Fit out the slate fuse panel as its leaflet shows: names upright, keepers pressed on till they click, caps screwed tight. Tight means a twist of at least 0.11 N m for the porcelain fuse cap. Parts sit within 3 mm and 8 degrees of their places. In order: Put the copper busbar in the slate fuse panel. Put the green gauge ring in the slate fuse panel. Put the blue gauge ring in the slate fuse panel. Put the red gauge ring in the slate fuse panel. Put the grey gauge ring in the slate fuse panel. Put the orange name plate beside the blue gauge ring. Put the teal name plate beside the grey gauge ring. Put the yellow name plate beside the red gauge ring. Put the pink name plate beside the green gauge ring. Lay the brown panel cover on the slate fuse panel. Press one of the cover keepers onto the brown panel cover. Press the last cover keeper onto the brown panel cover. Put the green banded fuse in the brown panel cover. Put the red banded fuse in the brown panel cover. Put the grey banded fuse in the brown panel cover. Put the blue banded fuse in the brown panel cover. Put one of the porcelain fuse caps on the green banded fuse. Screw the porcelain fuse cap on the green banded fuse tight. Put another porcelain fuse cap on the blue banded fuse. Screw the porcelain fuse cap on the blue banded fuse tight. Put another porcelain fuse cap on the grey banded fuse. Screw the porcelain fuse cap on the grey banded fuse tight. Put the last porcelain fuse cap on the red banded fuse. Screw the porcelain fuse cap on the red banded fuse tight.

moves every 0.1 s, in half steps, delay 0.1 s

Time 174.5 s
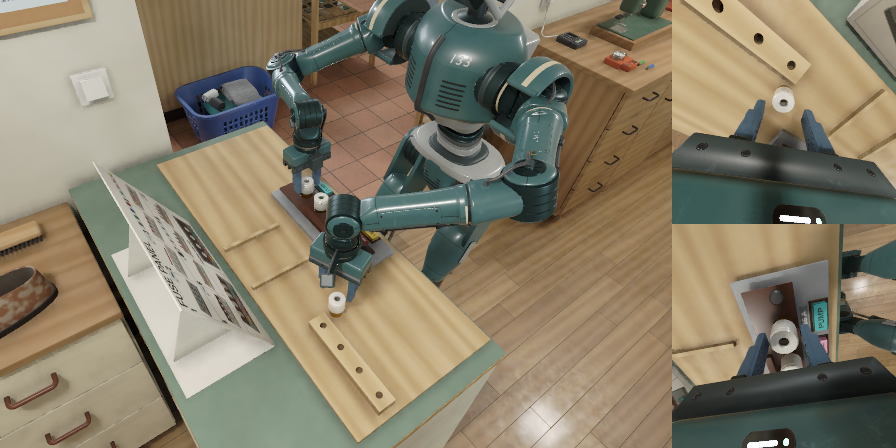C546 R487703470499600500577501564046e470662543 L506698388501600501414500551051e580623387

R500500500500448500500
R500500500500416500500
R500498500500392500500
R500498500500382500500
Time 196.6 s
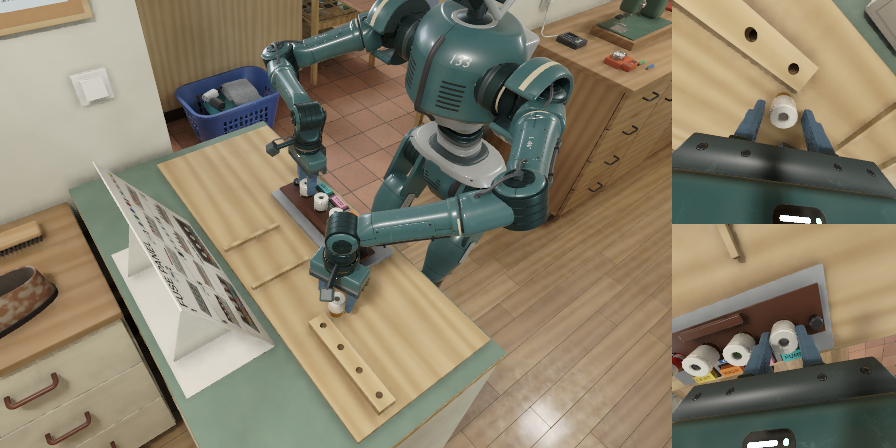C546 R489705470499600499450500587035e468655543 L506709388501600501414500551051e579629387

R503500499500588500504
R500500500500598500500
R500500500500600500500e504510501
R498500499500602500500
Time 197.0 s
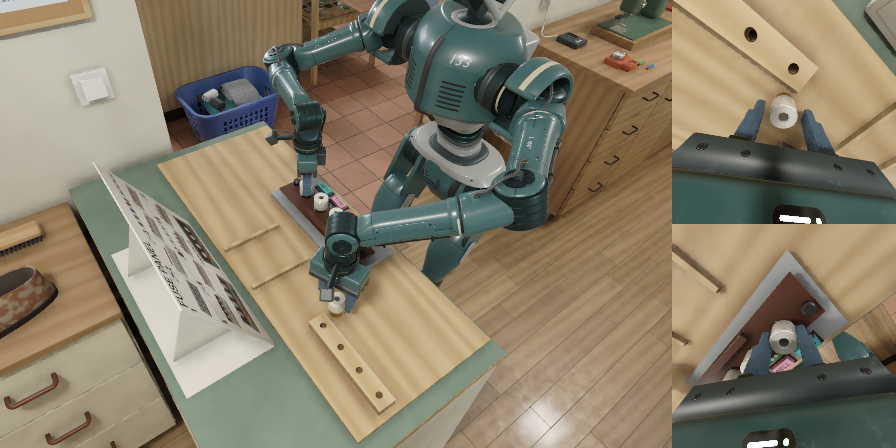C546 R488705470499600499510501600036e469658543 L506709388501600501414500551051e579629387

R500500500500600500500
R501500498500594500500
R501500498500582500500
R500500500500560500500
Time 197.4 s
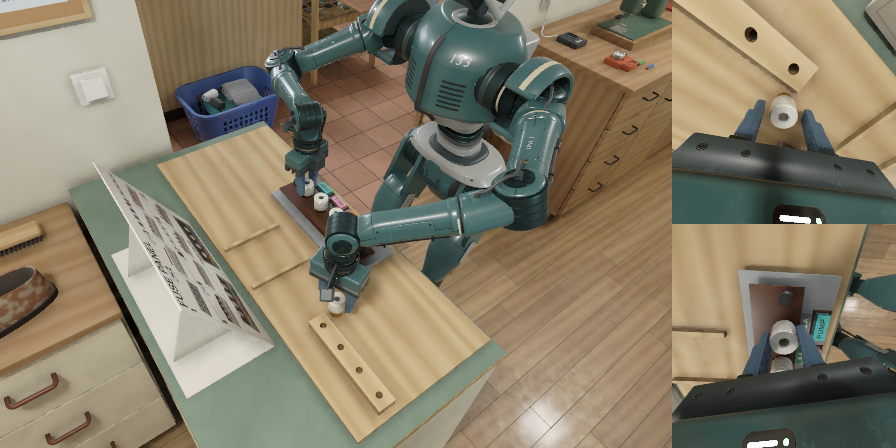C546 R487705470499600500570500572036e470661543 L506709388501600501414500551051e579629387

R500500500500530500500
hold
hold
R500500500500500500515 L500500500500500500469
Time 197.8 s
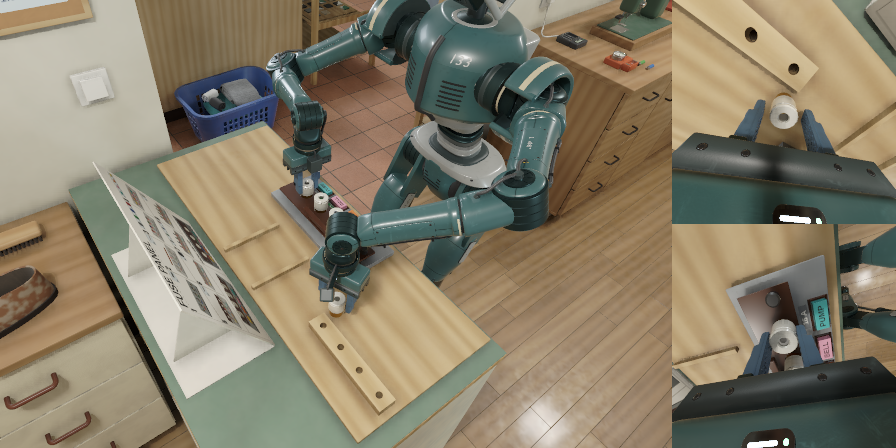C546 R487704470499600500582501557035e471662543 L506709388501600501414500551051e579629387

R500500500500500500511
hold
hold
hold
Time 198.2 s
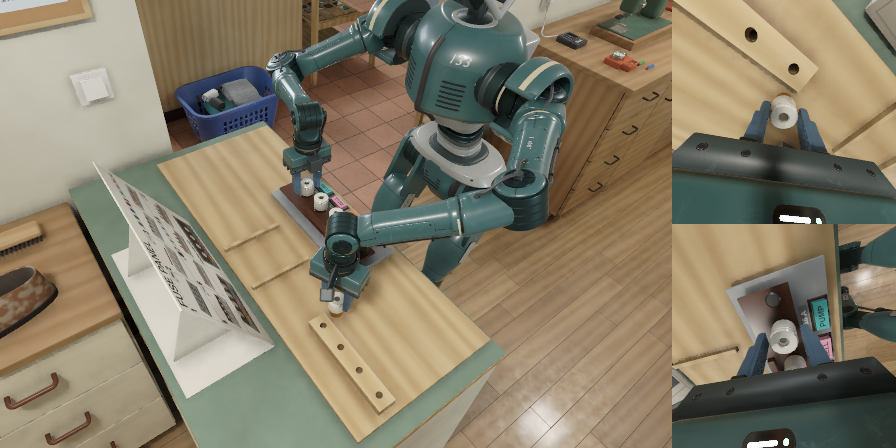C546 R487705470499600500582501557046e471662543 L506709388501600501414500551036e579629387

hold
R499498502 L499496502
R499482502 L502482508500498500500
R498466503 L504464522500490500500
R489458512 L513452552500462500500
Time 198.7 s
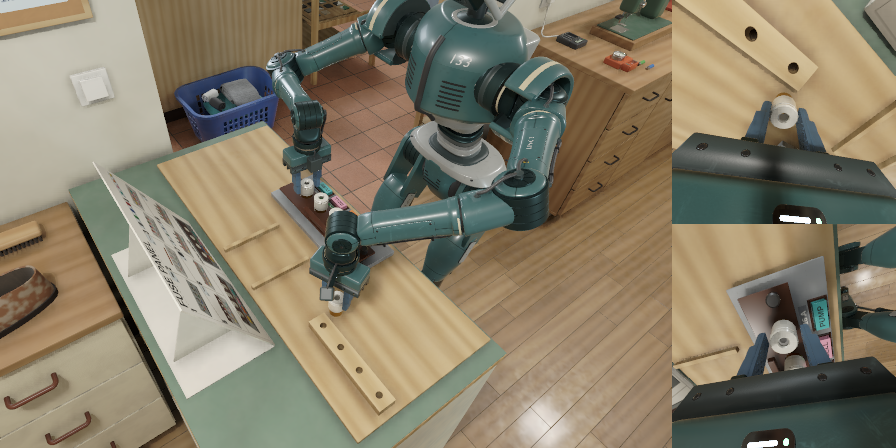C546 R487702470499600500582501557046e470660543 L506707389501600501413500549035e580627387

R478462526500498500500 L520450584500434500500
R456464547500494500500 L522454602500418500500
R441470566500490500500 L522458607500414500500e495460507
R429476573500488500500 L521460608501412498500e485460512
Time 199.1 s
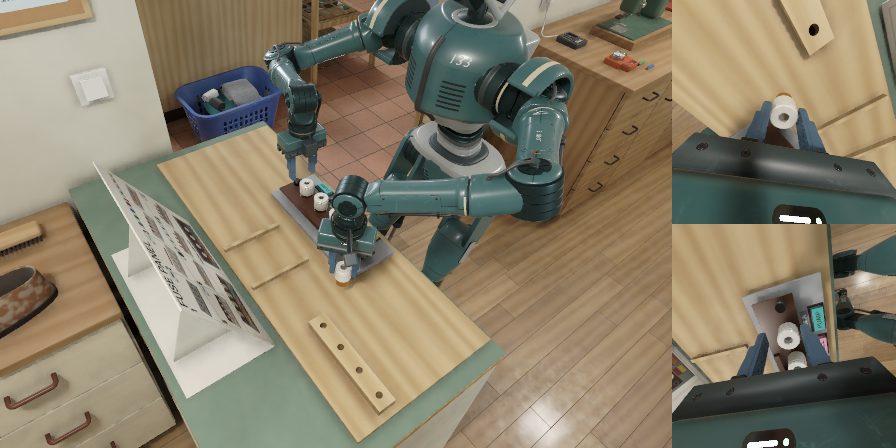C546 R481694478499600500581501559046e468656552 L510697406499600501400499505035e582619387

R425480575500486500540 L519462607501412498500e477462516
R424482576501488498540 L518468594501426498500
R425484578501488498540 L516478579501444498500
R433486570502490501540 L510490553500468500500
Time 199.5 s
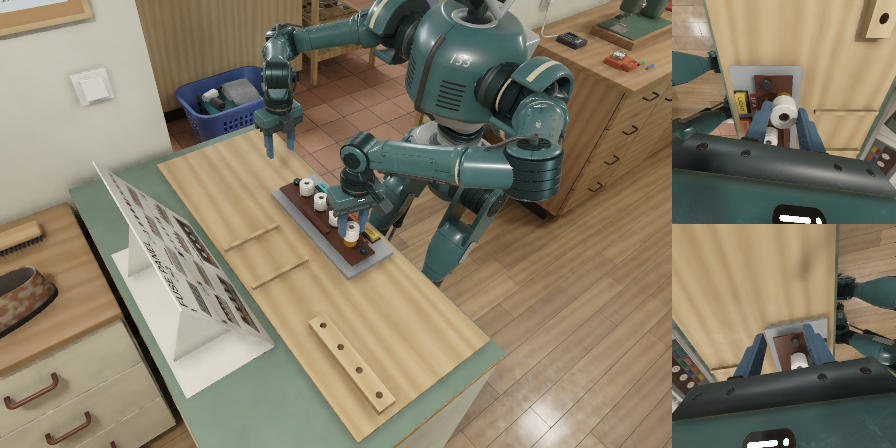C546 R465690493499600500575501566061e468650570 L515690425500600501413500451035e577612390

R441488562502492501540 L505500532502486501500
R458492544500494500536 L502506516
R471496529500498500500 L501508506
R484498513
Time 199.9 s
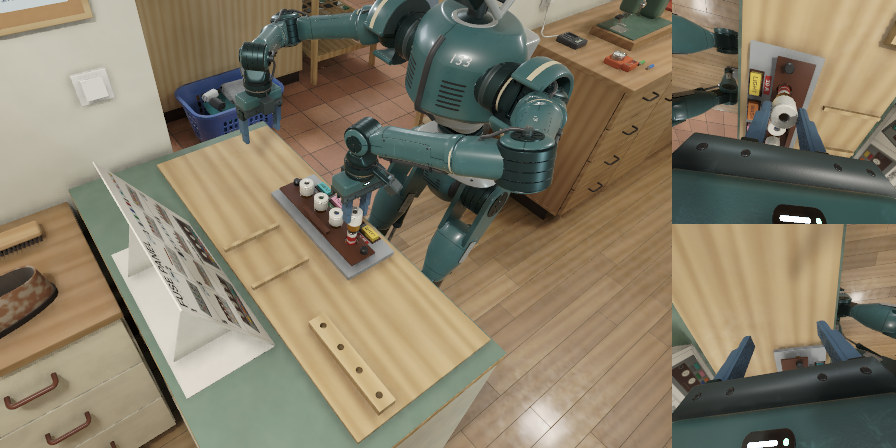C546 R455688505499600500571501570097e470647578 L516690432499600501418500442035e576612391

L500502500
hold
hold
hold
L500508500498500499505
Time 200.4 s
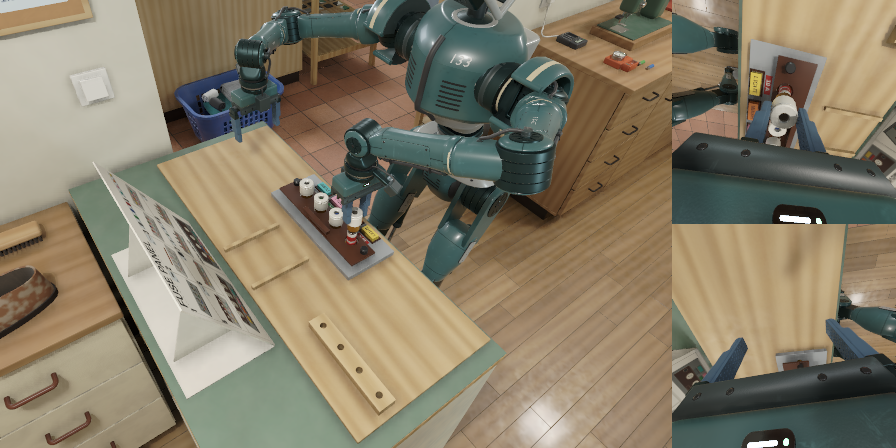C546 R453688506499600500572501570110e470646579 L516690432499600501418500442035e576612391

L499518497
L499526497500500500500
L499530497
L498534499
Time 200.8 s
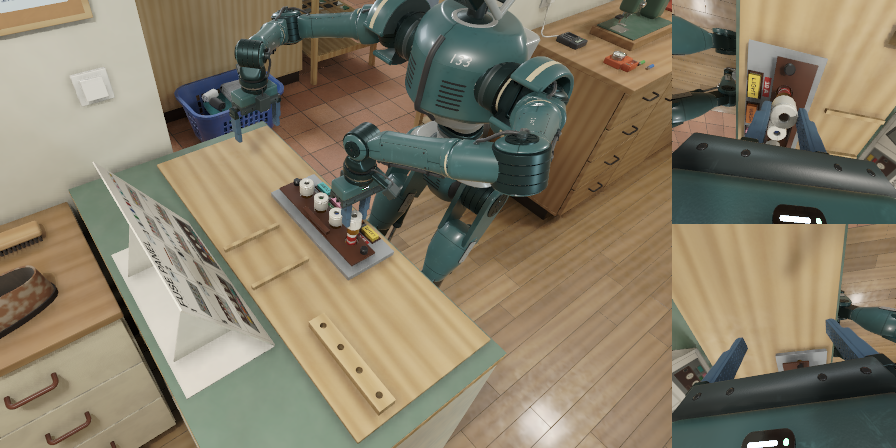C546 R453688506499600500572501570110e470646579 L516694431500600501418500442036e575615391

L500536500
L500532500
L500522500
L500512500
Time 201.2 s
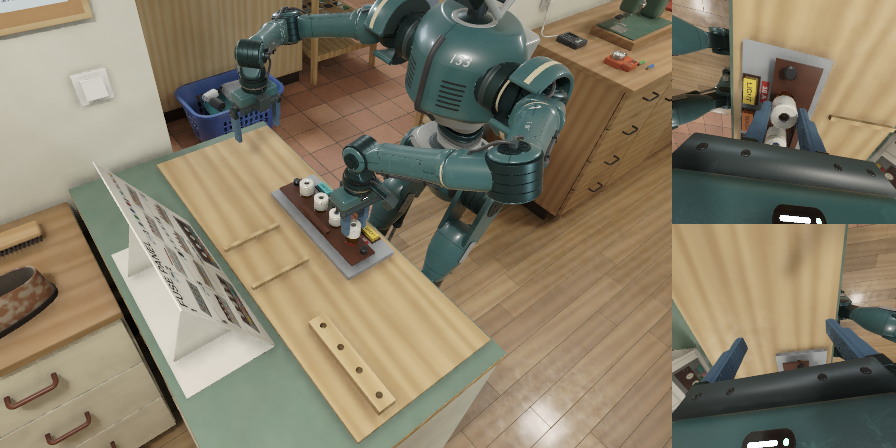C546 R453688506499600500572501570110e470646579 L516701431499600501418500442036e573618391

L500504500500506500500
L500504500500534500500
L500504500500566500500
L500504500500594500500e500500500
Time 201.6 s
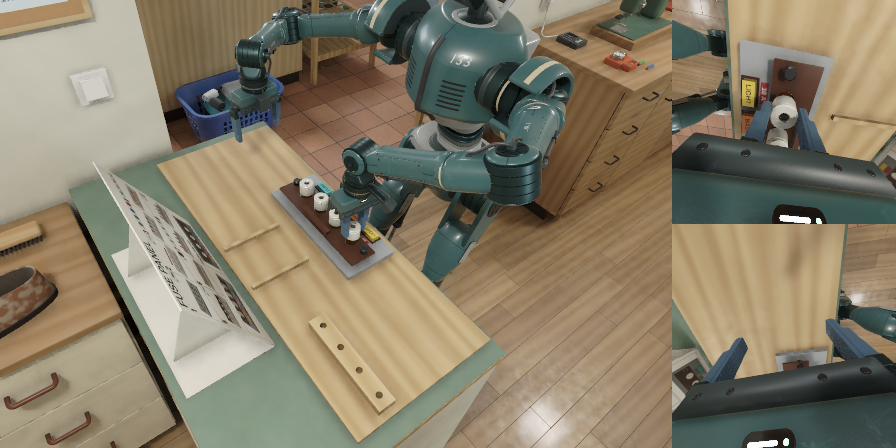C546 R453688506499600500572501570110e470646579 L515701432500600501410500456036e573619391

L500504500500612500500
L500504500500620500500
L500506500500620500500
L500506500500620500500e501504498
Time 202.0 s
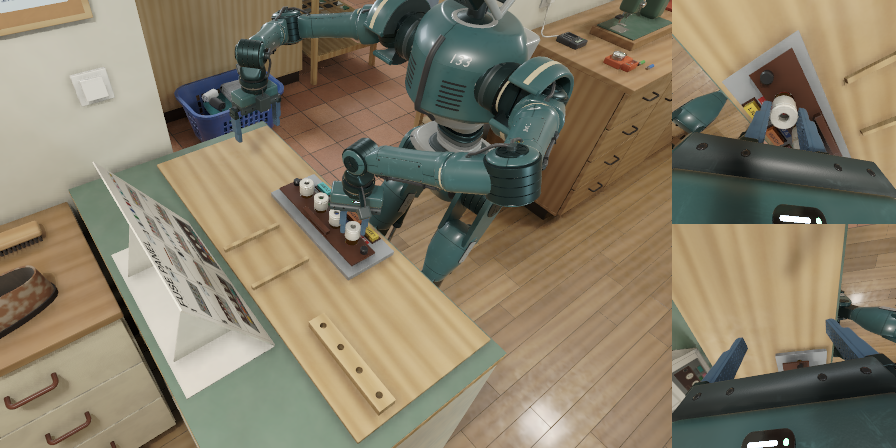C546 R453688506499600500572501570110e470647579 L515702433500600501405500532036e573619391

L500506500500622500500
L501506498500622500500
L501506498500622500500e500502500
L501506498500620500500
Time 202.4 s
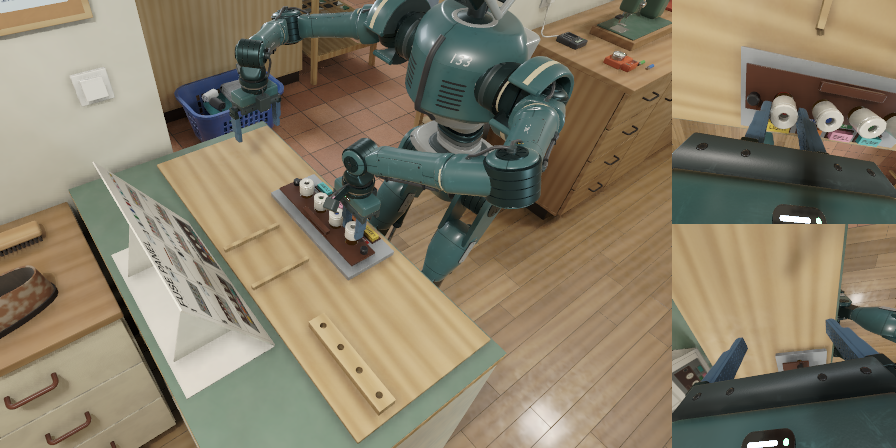C546 R453688506499600500572501570110e470647579 L516702434501600500462500593036e574620390

L501504498500622500500
L501504498500620500500
L501504498500620500500
L501506498500622500500e500500500
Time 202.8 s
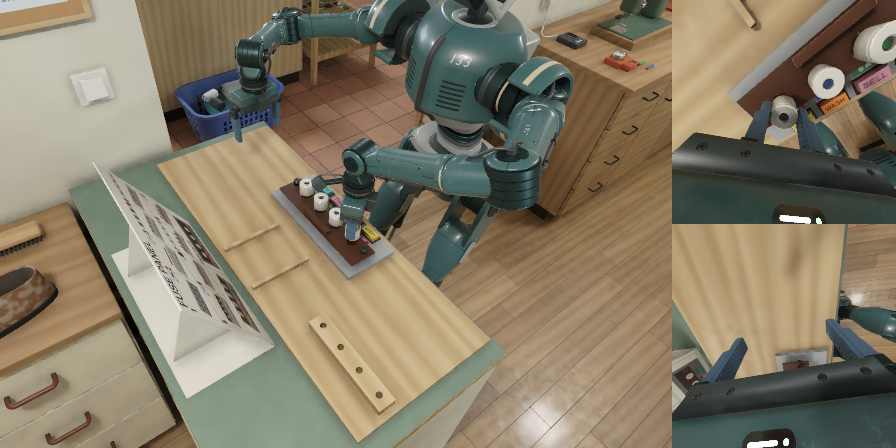C546 R453688506499600500572501570110e470647579 L517702434501600500545500589036e574621390

L502506497500622500500
L502506497500622500500
L501506496500620500500
L501506496500620500500e500498500
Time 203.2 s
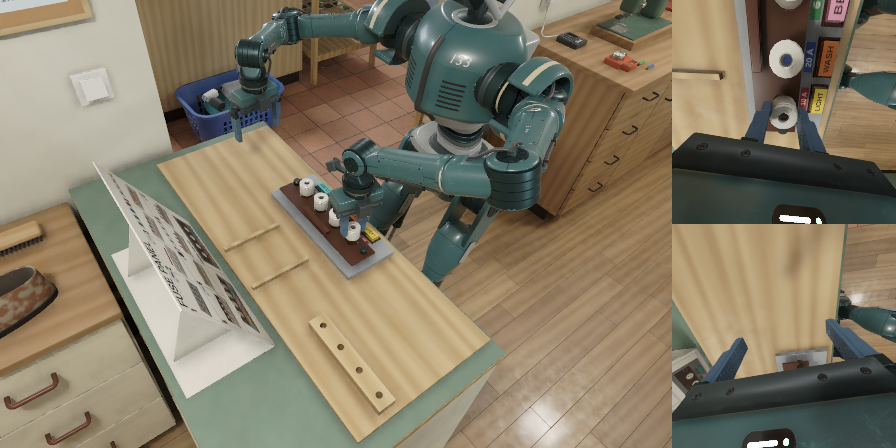C546 R453688506499600500572501570110e470647579 L518702433500600499597500523036e574621390

L501506496499622502500
L501506496497620501500
L501506496498620499500
L501506496498622499500
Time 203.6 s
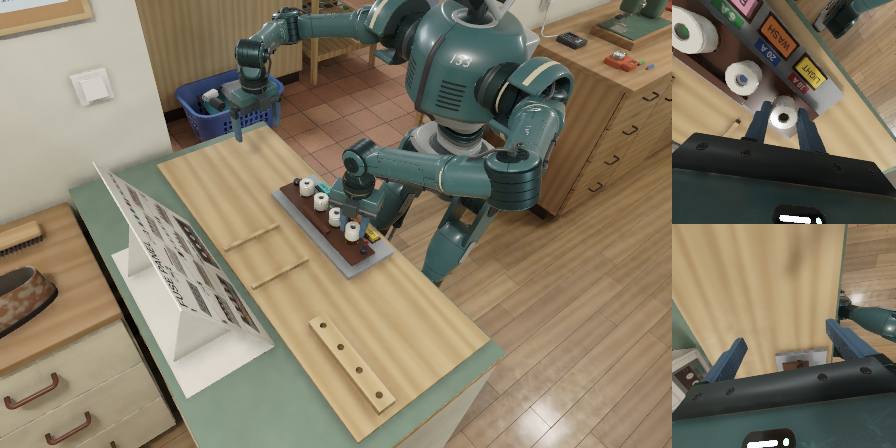C546 R453688506499600500572501570110e470647578 L518702432499600499581501442036e574621390

L501506496500620500500
L499506497500622500500e500498500
L499506497500618500500
L499506497498608499500
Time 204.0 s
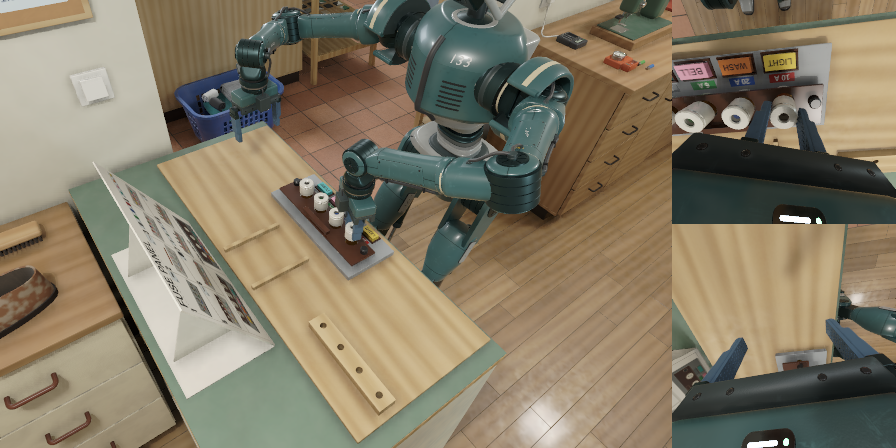C546 R453688506499600500572501570110e470647578 L517702431499600501509501400036e574621390

L499506497499588502500
L499504497500554500500
hold
L498504499498504499500
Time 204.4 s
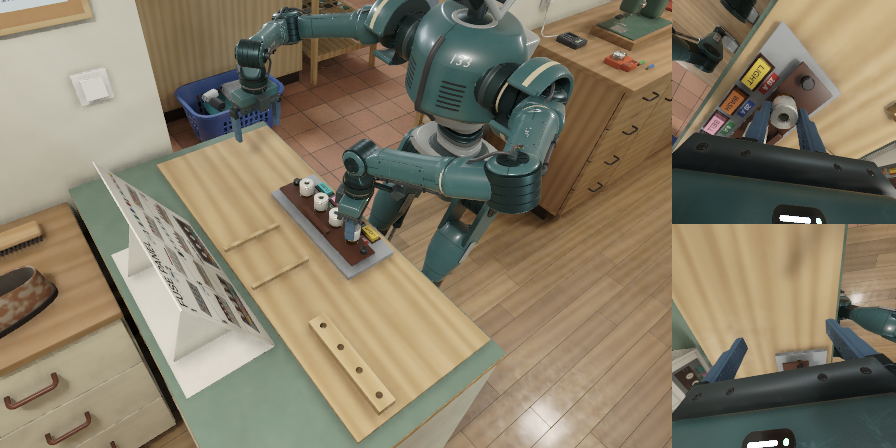C546 R453688506499600500572501570110e470647578 L516702431499600501459501409036e574622390

hold
hold
L498504499500500500514
L498504499500500500510
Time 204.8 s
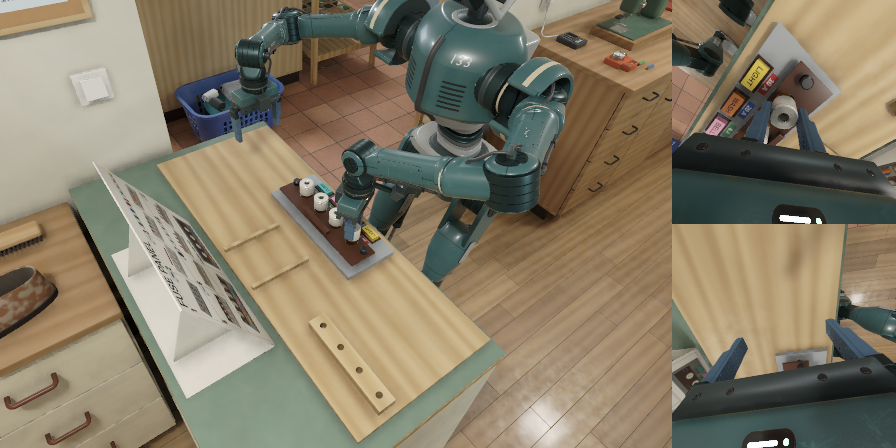C546 R453688506499600500572501570110e470647578 L516702431499600501458500409036e574622390

hold
hold
L503500499500496500500
L501500498500470500500
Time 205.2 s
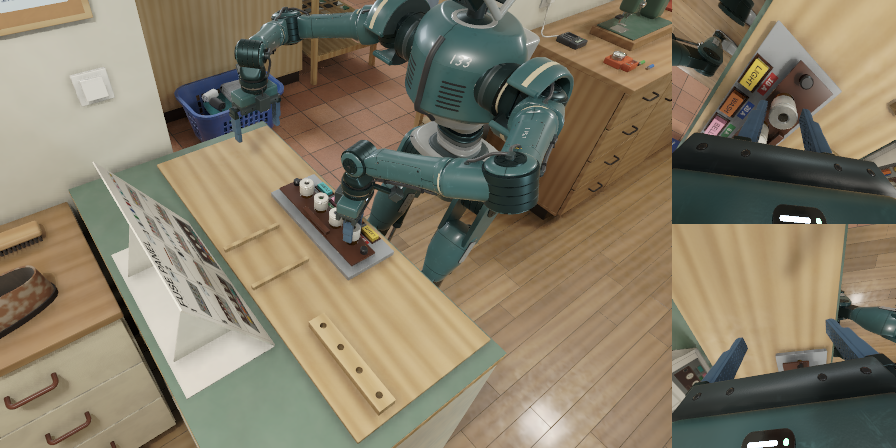C546 R453688506499600500572501570110e470647578 L516703431499600501458500409046e574622390

L500500500500438500500
L500500500500410500500e500496500
L500500500500394500500
L500500500500388500500
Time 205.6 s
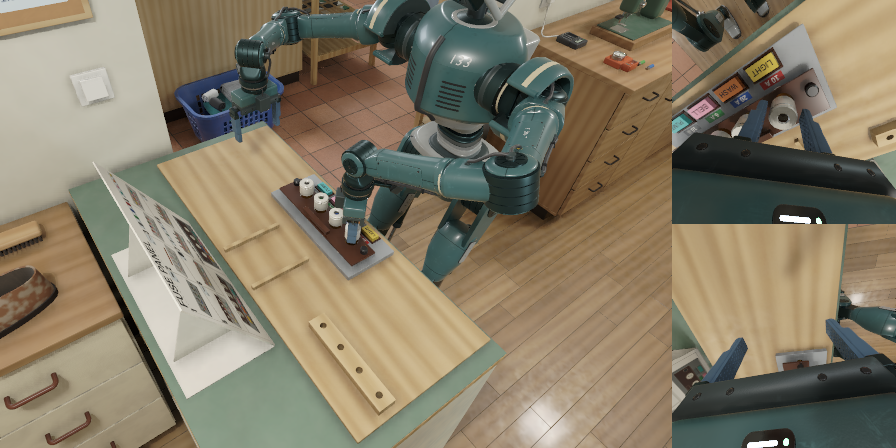C546 R453688506499600500572501570110e470646579 L517703431499600500506500400046e574622390

L500500500500388500500e499494502
L500500500500386500500
L500500500500386500500
L500500500500386500500
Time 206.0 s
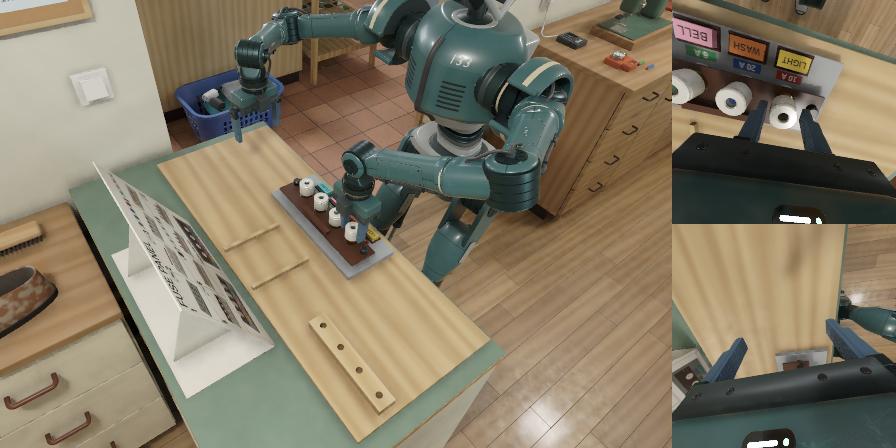C546 R453688506499600500572500570110e470647578 L518703431499600499577500436046e574621390

L500500500500386500500
L500500500500386500500
L500500500500388500500e499492502
L500500500500388500500
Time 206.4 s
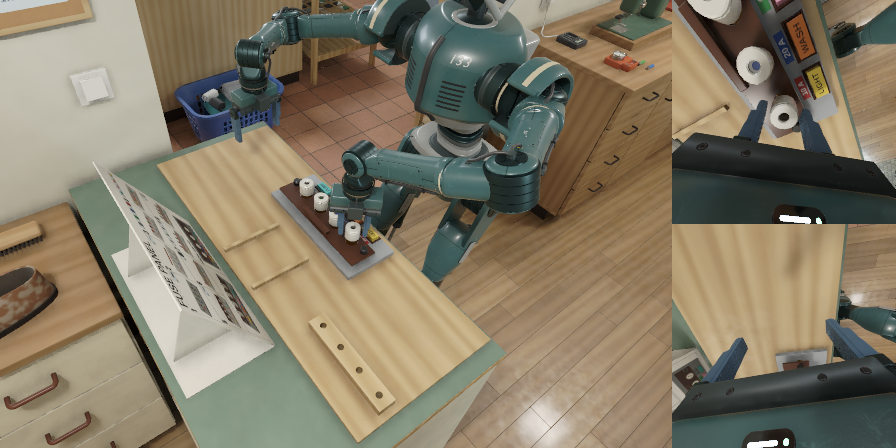C546 R453688506499600500572501570110e470647578 L519703433500600499599500512046e574621390

L500500500500386500500
L502500501500386500500
L500500500500386500500
L500500500500386500500e500498500
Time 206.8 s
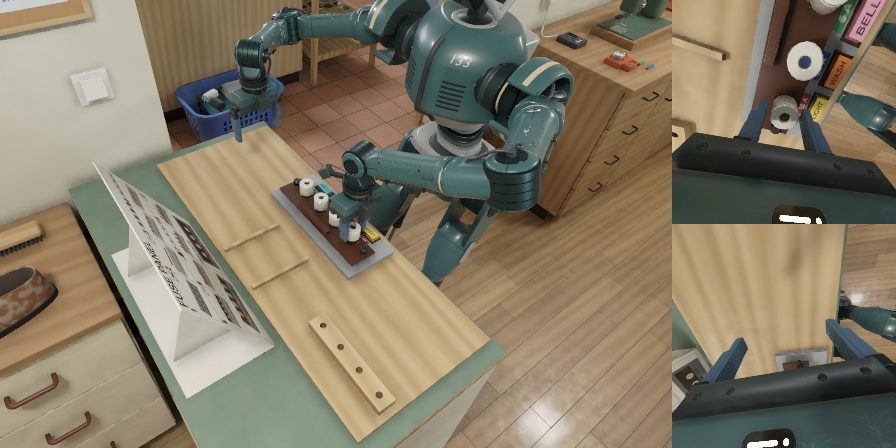C546 R453688506499600500572501570110e470647578 L518703434501600499560500580046e574621390

L500500500500386500500
L500500500500388500500
L499500502500388500500e495492504
L498500499500386500500
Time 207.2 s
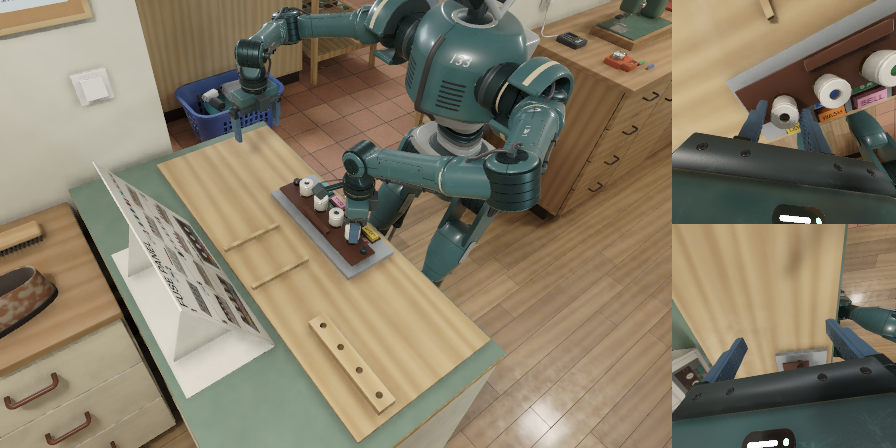C546 R453688506499600500572501570110e470647579 L517703434501600500483500599046e574620390

L500500500500388500500
L500500500500400500500
L500500500500416500500
L499500502500452500500
